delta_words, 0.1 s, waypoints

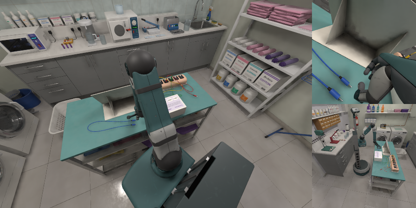R -153 754 499, -16 99 -3, -22 0 98, 13, tips 17 27 107, 18 67 108, 6 43 74. Base. Head -44 50. Camera 815, 0 77 64, 100 0 0

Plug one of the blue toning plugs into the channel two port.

R left 8 down 25 near 5 ccw 1t500500500i499500500m500500500 B500500499 E495500
